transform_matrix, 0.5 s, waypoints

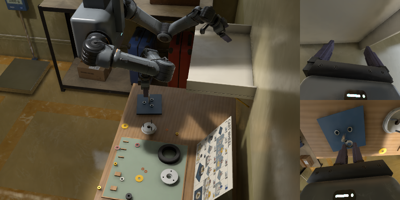R 222 32 119, 0 -1 -100, 12 -99 1, 20. L 662 244 462, 59 38 -71, -22 92 31, 94. Base. Camera 529 -1406 1459, -14 71 -69, 98 18 -2
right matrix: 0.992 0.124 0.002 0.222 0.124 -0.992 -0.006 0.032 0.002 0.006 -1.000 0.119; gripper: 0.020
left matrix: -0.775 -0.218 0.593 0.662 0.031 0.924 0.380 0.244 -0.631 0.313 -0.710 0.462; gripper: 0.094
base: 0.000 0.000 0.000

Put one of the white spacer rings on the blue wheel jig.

right matrix: 0.989 0.148 0.000 0.220 0.148 -0.989 -0.002 0.045 0.000 0.002 -1.000 0.120; gripper: 0.010
left matrix: -0.775 -0.217 0.593 0.662 0.031 0.925 0.379 0.243 -0.631 0.312 -0.710 0.462
